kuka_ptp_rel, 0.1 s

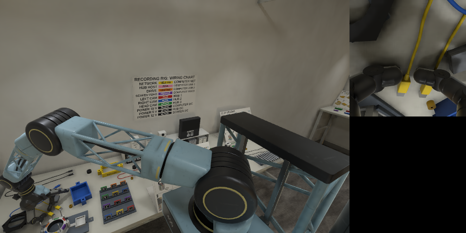R joints 42 79 -5 57 -6 51 84, 603 -605 806, -21 -3 -98, -54 -83 14, 14, tips 0 -20 157, 30 124 157, 0 18 160, -30 125 157. Torso joints 691. Base. Camera 330 223 1636, -44 -81 -39, -89 46 5

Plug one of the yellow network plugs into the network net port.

PTP_REL {A1 -0.02, A2 0.08, A3 0.00, A4 -0.07, A5 0.01, A6 0.00, A7 0.02}
GRIP(13.5)
SET_thumb({thumb_x 0.0, thumb_y 1.3, thumb_z -0.3})
SET_middle({middle_x 0.0, middle_y -1.4, middle_z 0.7})
